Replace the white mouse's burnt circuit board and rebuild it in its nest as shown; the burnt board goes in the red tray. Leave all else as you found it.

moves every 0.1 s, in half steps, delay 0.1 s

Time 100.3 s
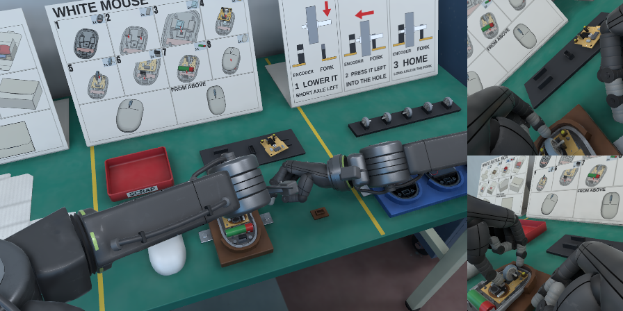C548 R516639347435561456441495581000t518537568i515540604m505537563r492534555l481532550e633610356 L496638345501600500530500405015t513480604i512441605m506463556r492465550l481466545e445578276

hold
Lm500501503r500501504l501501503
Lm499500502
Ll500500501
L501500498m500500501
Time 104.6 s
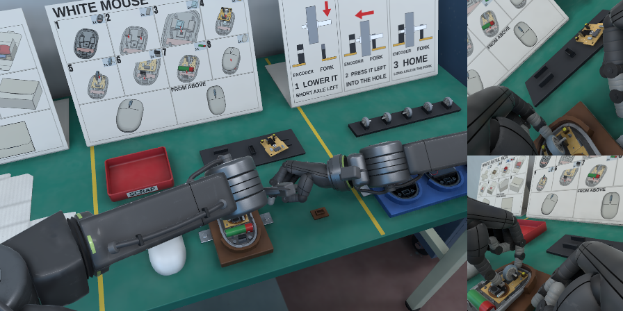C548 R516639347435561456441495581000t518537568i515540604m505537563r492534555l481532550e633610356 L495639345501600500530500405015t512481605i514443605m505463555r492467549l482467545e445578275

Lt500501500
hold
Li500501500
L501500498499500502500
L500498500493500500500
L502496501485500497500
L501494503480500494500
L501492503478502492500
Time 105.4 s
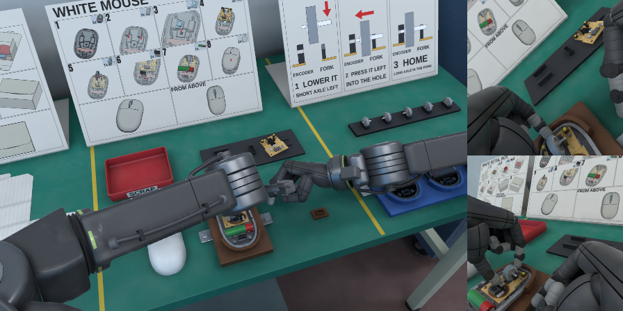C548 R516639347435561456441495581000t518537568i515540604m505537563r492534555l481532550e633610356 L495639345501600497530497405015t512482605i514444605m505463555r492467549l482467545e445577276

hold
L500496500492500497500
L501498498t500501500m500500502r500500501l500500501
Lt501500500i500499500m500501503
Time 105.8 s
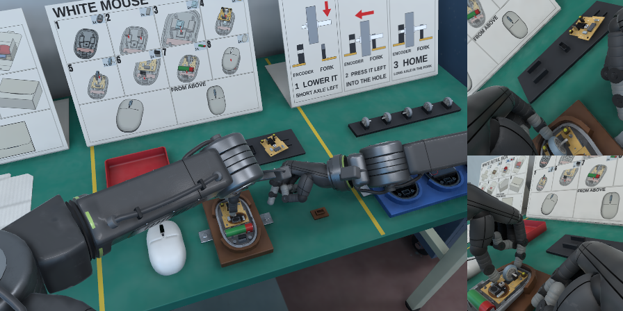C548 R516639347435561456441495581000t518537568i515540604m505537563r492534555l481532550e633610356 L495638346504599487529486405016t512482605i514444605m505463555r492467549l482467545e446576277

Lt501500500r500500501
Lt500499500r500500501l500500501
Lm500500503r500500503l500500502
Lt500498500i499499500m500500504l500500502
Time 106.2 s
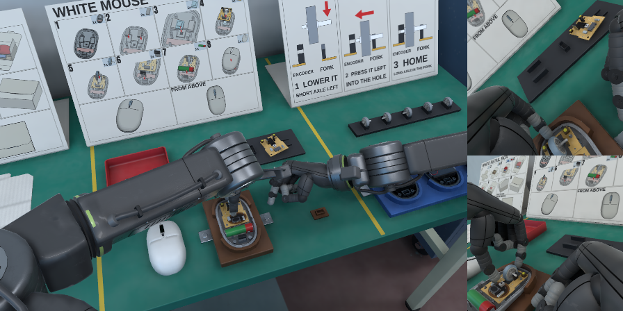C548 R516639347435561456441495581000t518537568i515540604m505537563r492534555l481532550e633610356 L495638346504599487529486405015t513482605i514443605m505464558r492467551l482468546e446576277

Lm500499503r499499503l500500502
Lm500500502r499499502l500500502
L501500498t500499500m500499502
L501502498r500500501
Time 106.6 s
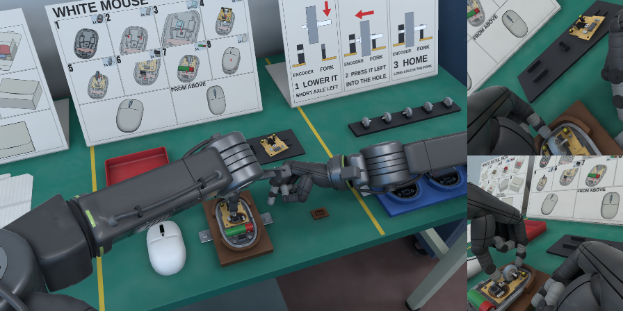C548 R516639347435561456441495581000t518537568i515540604m505537563r492534555l481532550e633610356 L495638346504599487529486405014t513480605i513442605m505464561r491466554l482468549e446576277

Ll500500501
hold
hold
Lt500497500i500502500
Lt500494500i500504500
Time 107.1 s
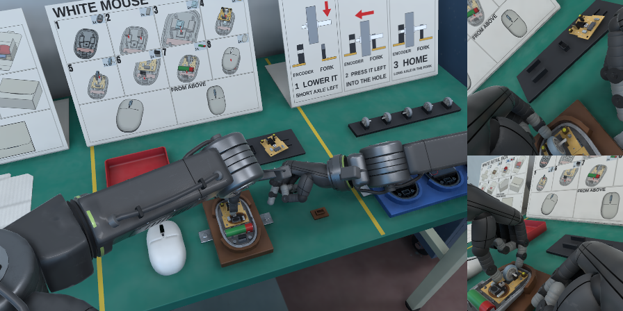C548 R516639347435561456441495581000t518537568i515540604m505537563r492534555l481532550e633610356 L496638346504599487529486405014t513480605i513442605m505463562r492466555l482468550e446576277

Li500505500
Lt500495500i500505500
Lt501490497i502510497m500500499l501500499
L501500498t502479492i503520492m500500497r500500498l501499498
Lt503471487i505527487
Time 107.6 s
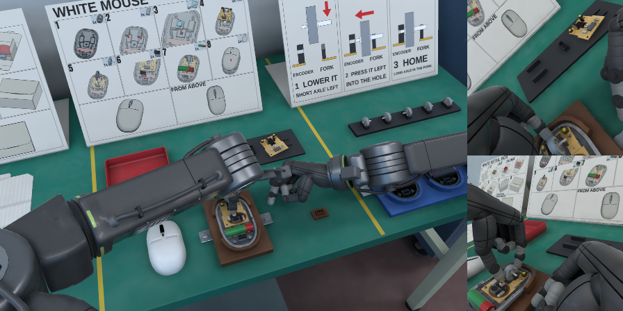C548 R516639347435561456441495581000t518537568i515540604m505537563r492534555l481532550e633610356 L496638346504599487529486405009t513476605i513445606m505463562r492466555l482468550e446576277

Lm500500497r500500497l501500498
Lt503471487i505527487m500500497l500500498
Lr500500498
Lm500500497r500500498l500500498
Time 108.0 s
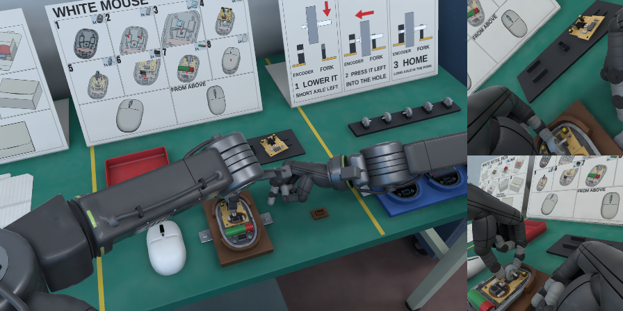C548 R516639347435561456441495581000t518537568i515540604m505537563r492534555l481532550e633610356 L496638346504599487529486405006t513474604i513447605m505463558r492466552l483467547e446576277

hold
Lm500500498r500500498l500499498
Lm500500498r500500498
hold
L503502499t504472487m500500498r500499498l500499499
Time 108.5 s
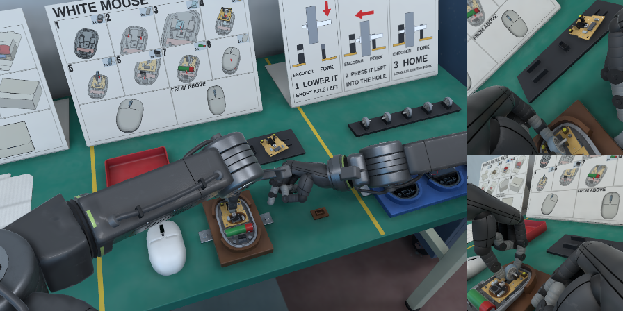C548 R516639347435561456441495581000t518537568i515540604m505537563r492534555l481532550e633610356 L496638346504599487530486406006t513474604i514447605m506463555r492467549l482466544e446576277

hold
L506502499
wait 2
L506502499m500499500r500499499l500500499
hold
L507502500
hold
L507502500
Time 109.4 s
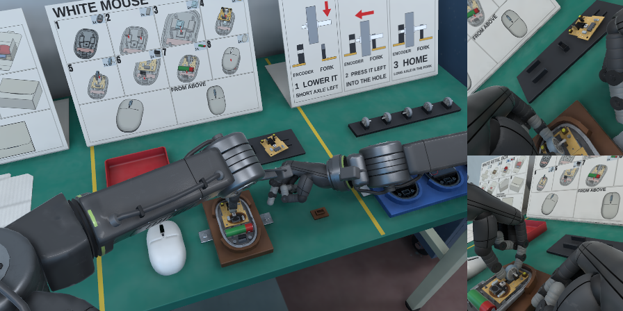C548 R515639347435561456441495581000t518537568i515540604m505537563r492534555l481532550e633610356 L496638346504599487530486406007t512474604i513446605m506462553r492465547l482465543e447576278

L507502500
hold
L509502501
hold
L509504501500502500500t507472487r499499500
hold
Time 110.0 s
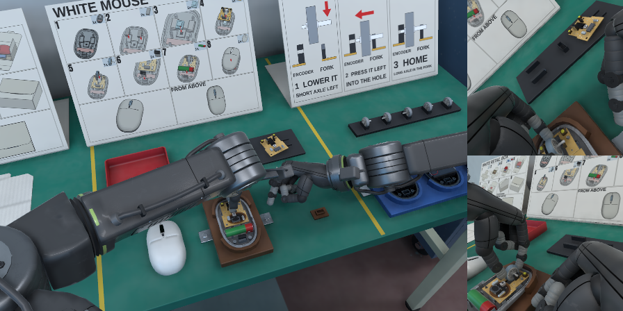C548 R515639347435561456441495581000t518537568i515540604m505537563r492534555l481532550e633610356 L496638346504599487530486406007t511474604i513447605m506462553r492465547l482465543e447576278

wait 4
L509502501
hold
Lt509472487i505526488
L510504500
L512504501
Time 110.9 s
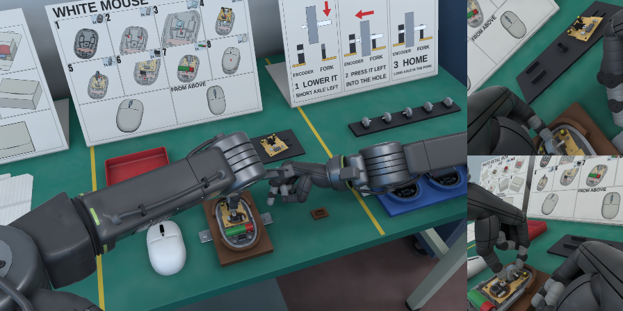C548 R515639347435562456441495581000t518537568i515540604m505537563r492534555l481532550e633610356 L496638346504599486529486405007t511474604i513447605m506462553r491464547l481465543e447576279

hold
L513504502
hold
L513504502
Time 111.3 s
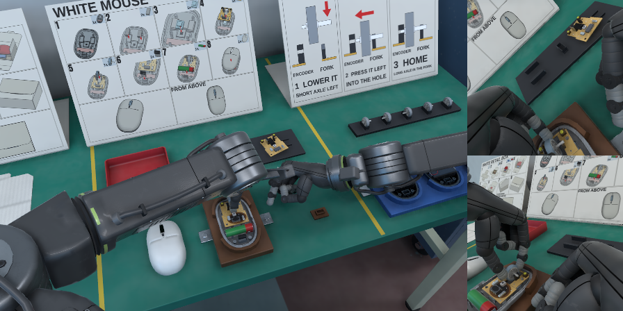C548 R515639346435562456441495581000t518537568i515540604m505537563r492534555l481532550e633610356 L497638346504599487529486405007t511474604i513447605m506462553r491464547l481465543e447576279

hold
L513504502
hold
hold
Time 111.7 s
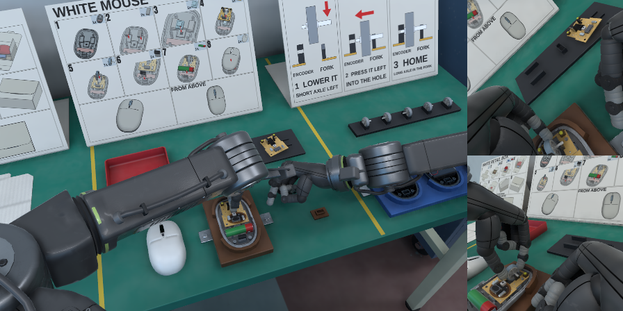C548 R515639346435562456441495581000t518537568i515540604m505537563r492534555l481532550e633610356 L497638346504599487529486405007t510474604i513447605m506462553r491464547l481465543e447576279

Lt510471487
hold
hold
hold
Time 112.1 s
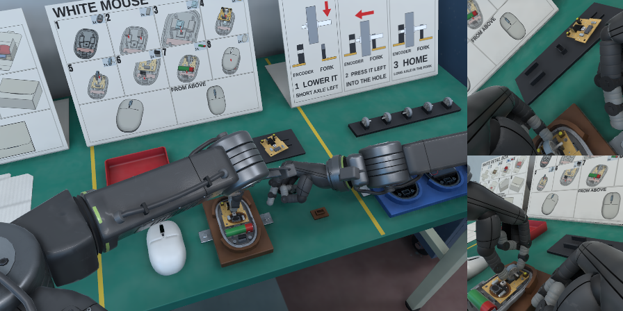C548 R515639346435562456441495581000t518537568i515540604m505537563r492534555l481532550e633610356 L497638346504599487529486405007t510474604i513447605m506462553r491464547l481465543e448576279

hold
Lt511471486
L507504500
L504504501
L503504499
L501504498
L498504499
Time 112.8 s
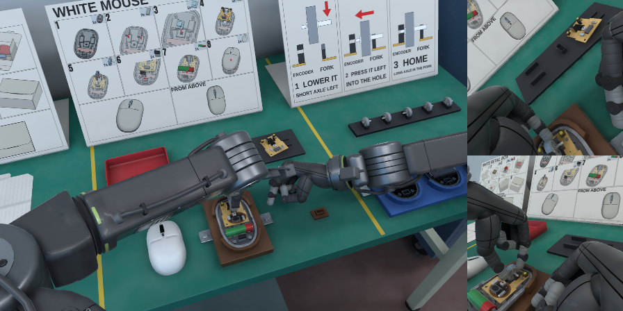C548 R515639347435562456441495581000t518537568i515540604m505537563r492534555l481532550e633610356 L497638346504599487529486405006t512474604i513447605m506462553r491464547l481465543e447576279

L498504499
L498502499
L498502499
Lt507472487
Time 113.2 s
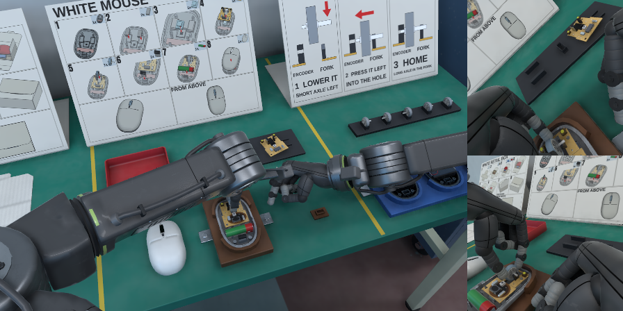C548 R516638347435561456441495581000t518537568i515540604m505537563r492534555l481532550e633610356 L496638346504599487529486405006t514473604i513447605m506462553r491464547l481465543e447576278

hold
hold
Lt506476490i504521491
L501500498t506481493i503516494l501500501
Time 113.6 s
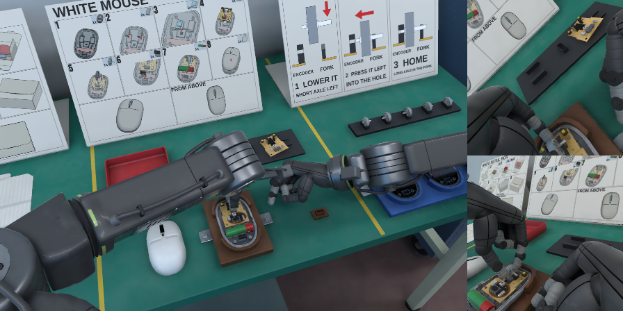C548 R516638347435561456441495581000t518537568i515540604m505537563r492534555l481532550e633610356 L496638346504599487529486405006t514473604i513447605m506462553r491464547l481465543e447576278

Lt505487496i501511497m500501501r500500501
Lt501493499i500505499m500501503r500501502l501501502
L501500498t501493498m500501504r500501503l500501503
L501498498r500501503
Lm500500503l500501502
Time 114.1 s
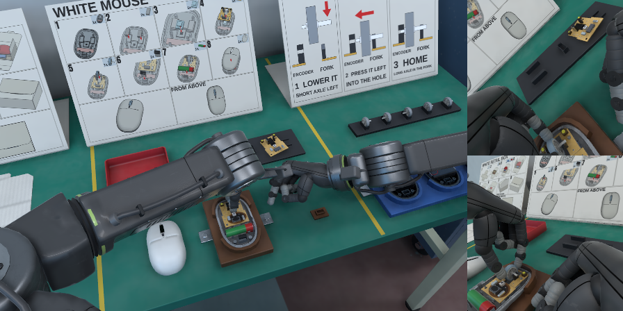C548 R516639347435561456441495581000t518537568i515540604m505537563r492534555l481532550e633610356 L496638346504599486529486405007t514475605i513446605m506463556r491465549l482466545e447576278

Lr500501502
hold
Lt501495499i500505499
Lt500498500i500501500r500499499
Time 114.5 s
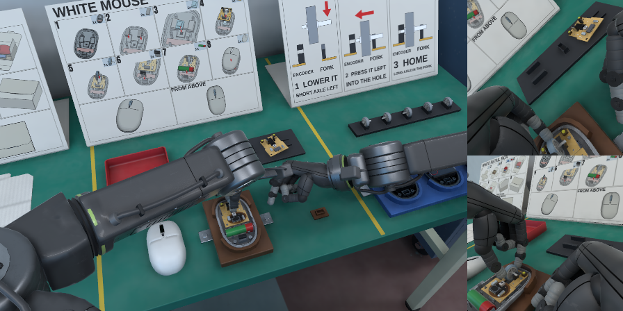C548 R516639347435561456441495581000t518537568i515540604m505537563r492534555l481532550e633610356 L496638346504599486529486405007t514475604i513446605m506463558r491466552l482467547e447576278

Lt500501500i500499500m500500499
Lt500501500i500499500
Lt501502500i500498500
Lt501502500i500497500
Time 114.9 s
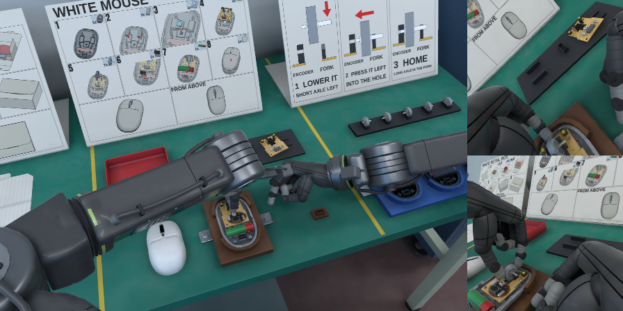C548 R516639347435561456441495581000t518537568i515540604m505537563r492534555l481532550e633610356 L496638346504599486529486405010t513476605i513445606m506463558r491465551l482467547e447576278

Lt501503500i500496500
Lt499503500m500500502r500500501l500500501
Li500499500r500500502
Lm500500504l500500501
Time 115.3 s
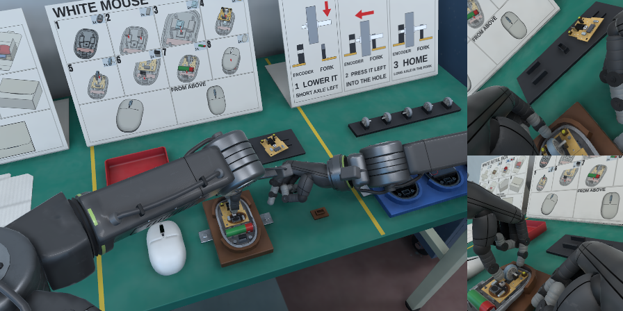C548 R516639347435561456441495581000t518537568i515540604m505537563r492534555l481532550e633610356 L496638346504599486529486405014t514479605i513441606m506463558r491465551l482467547e447576278

Lt499501500m500500502r500500502l501500501
Lm499500502l501500501
Ll500500501
Lm500500501r500500501l500500502
Lm500500501
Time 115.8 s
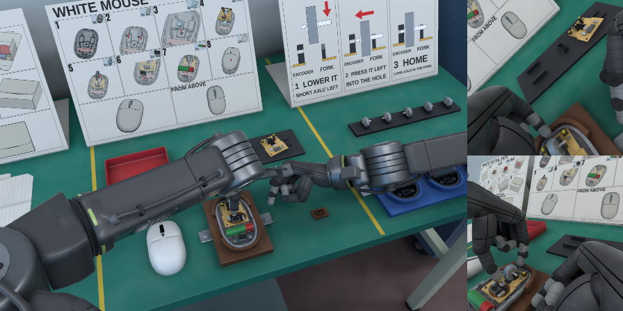C548 R516639347435561456441495581000t518537568i515540604m505537563r492534555l481532550e633610356 L496638346504599486529486405016t513481605i513441606m505464562r491465554l482467549e447576278

Lr500501501
L501498498
L501488498e503482502
L502476497e506466502
L501466498
L499466497501500498500
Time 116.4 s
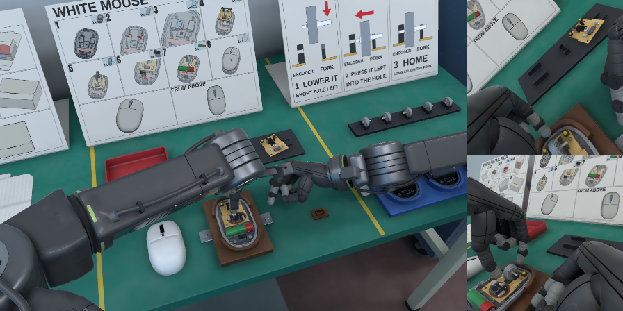C548 R516639347435561456441495581000t518537568i515540604m505537563r492534555l481532550e633610356 L496636346504599487529486405016t513481605i513441606m505464562r491466555l482467550e447574278

L495474497507506490500
L488486492511510481500
L485494490515514474500
L482498488517514473500
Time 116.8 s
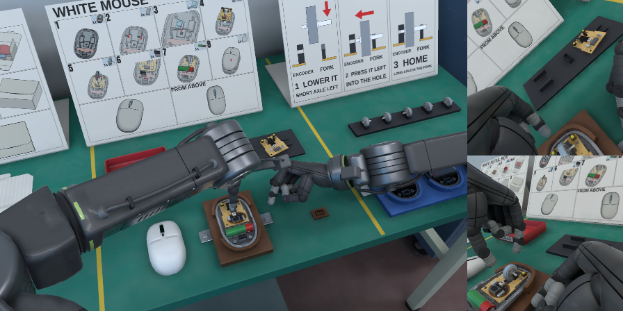C548 R516639347435561456441495581000t518537568i515540604m505537563r492534555l481532550e633610356 L496632346508599489526488404016t513481605i513441606m505464562r491466555l482467550e445572274

L484500489517516473500
L485500490518516471500
L485500490518516471500
L485500490518516471500
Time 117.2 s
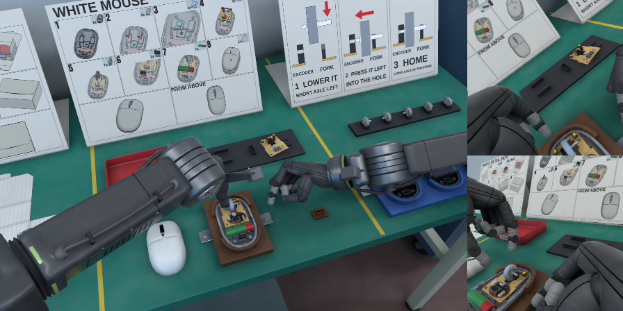C548 R516639347435561456441495581000t518537568i515540604m505537563r492534555l481532550e633610356 L493632344524597497515493401016t513481605i513441606m505464562r491466555l482467550e440577263

L482500490517514473500
L484500491515514471500
L484500491518514471500
L484500491518516471500
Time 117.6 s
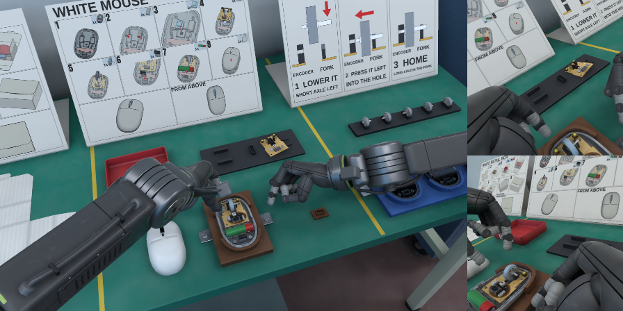C548 R516639347435561456441495581000t518537568i515540604m505537563r492534555l481532550e633610356 L491632343540592504506501400016t513481605i513441606m505464562r491466555l482467550e438581253

L484500491518516471500
L486498493515514474500
L491500496511508481500
L495498497507504490500
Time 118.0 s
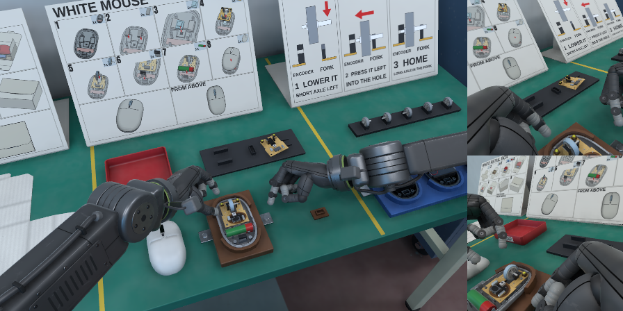C548 R516639347435561456441495581000t518537568i515540604m505537563r492534555l481532550e633610356 L489631342555583508498511401016t513481605i513441606m505464562r491466555l482467550e437585247

hold
hold
hold
L503500499i500499500
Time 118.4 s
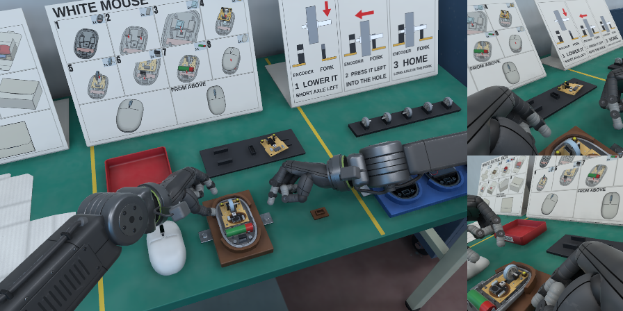C548 R516639347435561456441495581000t518537568i515540604m505537563r492534555l481532550e633610356 L488631342559580509497514401016t513481605i513441606m505464562r491466555l482467550e437587245

Lt515495500i500491500m500501505r500500501
Lt535477492i499466495m499488530r500501515l501502505
Lt542460479i504451485m498450542r497477541l496492527
Lt527450466i508456480m498414519r494433538l488461536
Lt501452464i508473481m500425495r494417511l483436519
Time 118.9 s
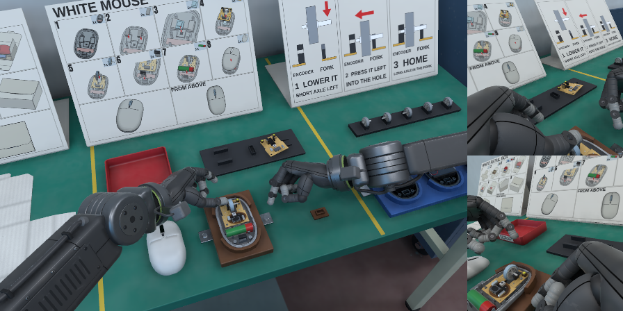C548 R516639347435561456441495581000t518537568i515540604m505537563r492534555l481532550e633610356 L488631342559580509497514401019t547461598i513408601m504451595r491466575l484468560e437587245

Lt490469477i506488489l486443497
Lt494488490i503496496r500476486l494469487
Lt498501502i498509509m500506504r501497497l500492494
Lt496512509i492535523m499542516r501523512l502504502
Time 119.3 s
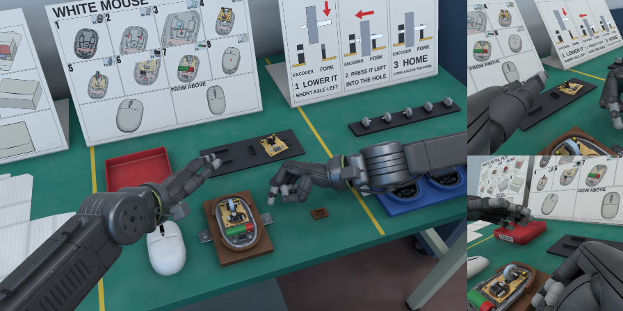C548 R516639347435561456441495581000t518537568i515540604m505537563r492534555l481532550e633610356 L488631342559580509497514401024t551415563i522381583m504376590r485384587l465403578e437587246

Lt487524511i493562522m500576498r504564507l507536511
Lt478534505i496561512m502572469r505575479l513561492
Lt473536495i500544499m503542458r504553457l513554470
Lr502520463l514526467
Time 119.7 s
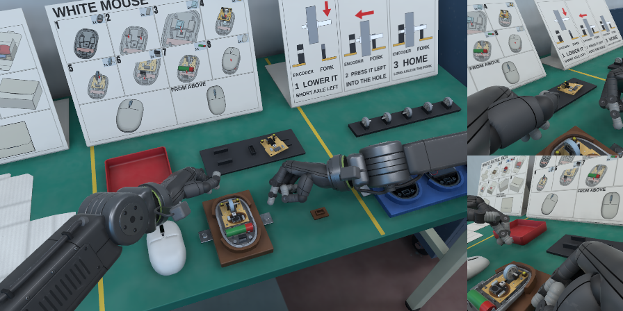C548 R516639347435561456441495581000t518537568i515540604m505537563r492534555l481532550e633610356 L488631342559580509497514401000t538437574i514440608m504451590r489447593l467442586e437587245

Li500506498r501503483l505504481
Ll500501493
Lt498501499i500501500l500500496
Rt500500508i499509503 Lt499500500r500500499
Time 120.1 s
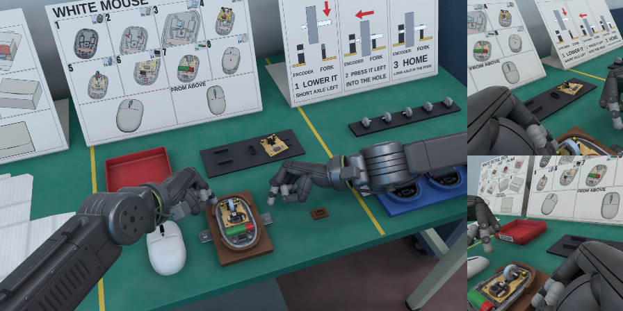C548 R516639347435561456441495581000t518537568i515540604m505537563r492534555l481532550e633610356 L488631342559580509497514401000t519463568i515460604m506464563r492466556l481467552e437587245

Rt498492526i498525504 Lt499500500i500499500
Rt496470535i498538501l501501500
Rt495455526i499537497
Rt497465511i500526496 Li500501500
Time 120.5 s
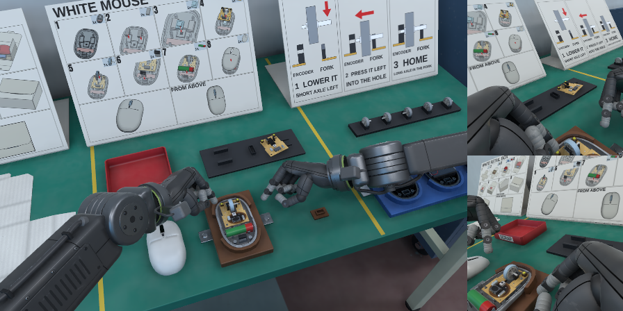C548 R516639347435561456441495581009t516529594i513563608m505537563r492534555l481532550e633610356 L488631342559580509497514401000t518463568i515460604m506464563r492466555l481467550e437587245

Rt499480499
Rt500492498 Li500501500
Li500499500
hold
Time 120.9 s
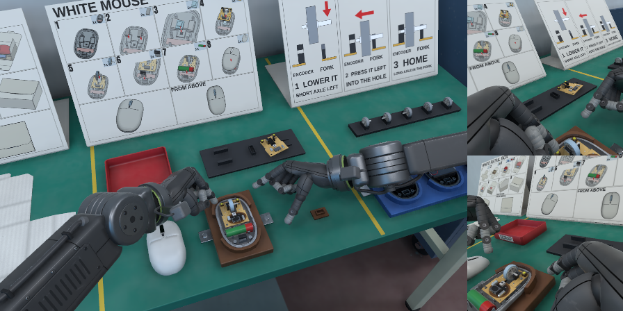C548 R516639347435561456441495581057t513492604i513587605m505537563r492534555l482533550e633610356 L488631342559580509497514401000t518463568i515461604m506464563r492466555l481467550e437587246

hold
R488488499500506490500t500503501i500496501 L504504498
R477476499498514482500t500508501i500491501 L506508499i500499500
R467468499498518474500t500511501i500488500 L507512500
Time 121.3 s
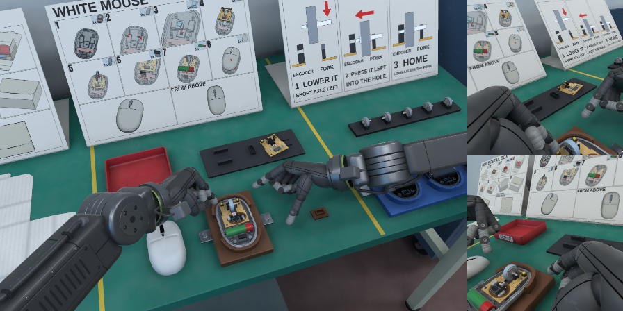C548 R515638347435562456442496581059t513490603i513586605m505537563r492534555l482533550e632610356 L488632342559580509497514401000t518463568i515462604m506464563r492466555l481467550e437587246

R465468498499520473500t500512500i500493499 L509514501i500499500
R463468497500520471500t500511500 L509514501i500499500
R462470496500520471500t500511500i500494499 L511512502i499497501
R463482494502518472500t500512500i500489500 L509512501
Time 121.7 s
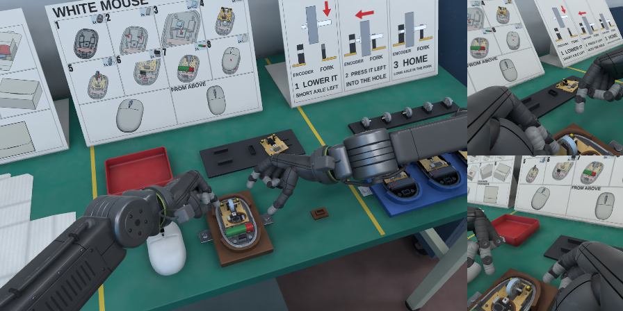C548 R509634347441571463451505587038t513504605i513573606m505537563r492534555l482533550e620607361 L489634342559580509496514401000t518463568i515462604m506464563r492466555l481467550e437588247

R463494494503516475500t500507500i500493500m500500499l501500499 L509512501i500499501
R466504493503514475500t500499500i500499500l501500500e418470509 L509514501i500499500
R467508494504514476500t500501500i500497500e421458509 L511512502i500499500
R468510493504514476500t500504499i500493499e422446507 L509508501499500502500
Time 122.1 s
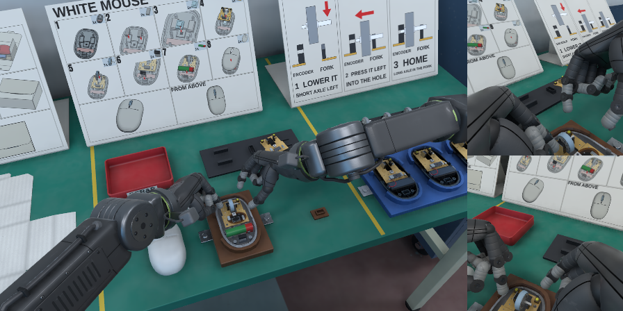C548 R503632346449580469462511592025t513514605i513565605m505537562r492534555l482533550e606603363 L491636343559580509496514401000t518463568i515461604m506464563r492466555l481467550e437589248

R470510494503512478500t501518496i502481496m500500498r500500498l500500498e427448503 L506504499
R481506496501508484500t500502500i500499500m500500501r500500501l500500499
R491502499501504491500i499505501r500500501l500499500
Rl500500501
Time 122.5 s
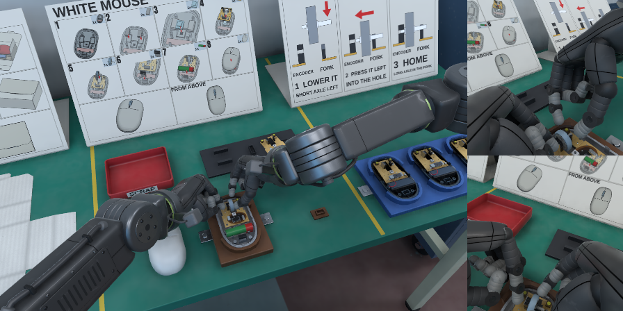C548 R498634346458587473470514594009t513523603i514553604m505537561r492534554l482533549e594595364 L491638343558581509496513401000t518463568i515460604m506464563r492466555l481467550e437589249

hold
hold
hold
hold
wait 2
